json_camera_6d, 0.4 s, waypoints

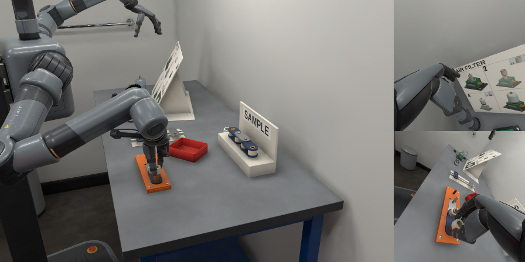R -119 102 1011, 2 91 42, 4 -42 91, 21, tips 16 28 123, 25 65 125, 6 65 124, -14 43 57. L -229 -458 1651, 3 91 41, -85 24 -47, 96, tips 17 13 122, 29 -106 123, 6 -107 125, -18 -107 121. Base. Camera 560, -2 -92 -40
{"right": {"position": [-0.119, 0.102, 1.011], "rotation": [-0.999, 0.005, 0.047, 0.041, -0.421, 0.906], "gripper": 0.021, "thumb": [0.016, 0.028, 0.123], "index": [0.025, 0.065, 0.125], "middle": [0.006, 0.065, 0.124], "ring": [-0.014, 0.043, 0.057]}, "left": {"position": [-0.229, -0.458, 1.651], "rotation": [0.528, 0.330, -0.783, -0.849, 0.238, -0.472], "gripper": 0.096, "thumb": [0.017, 0.013, 0.122], "index": [0.029, -0.106, 0.123], "middle": [0.006, -0.107, 0.125], "ring": [-0.018, -0.107, 0.121]}, "base": [0.000, 0.000, 0.000]}

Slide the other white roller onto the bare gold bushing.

{"right": {"position": [-0.118, 0.118, 1.018], "rotation": [-0.999, 0.002, 0.046, 0.041, -0.417, 0.908], "gripper": 0.006, "thumb": [0.017, 0.037, 0.121], "index": [0.025, 0.060, 0.123], "middle": [0.006, 0.060, 0.122], "ring": [-0.013, 0.042, 0.056]}, "left": {"position": [-0.228, -0.458, 1.651], "rotation": [0.529, 0.330, -0.782, -0.848, 0.229, -0.477], "gripper": 0.096, "thumb": [0.017, 0.013, 0.122], "index": [0.029, -0.106, 0.123], "middle": [0.006, -0.107, 0.125], "ring": [-0.018, -0.107, 0.121]}, "base": [0.000, 0.000, 0.000]}
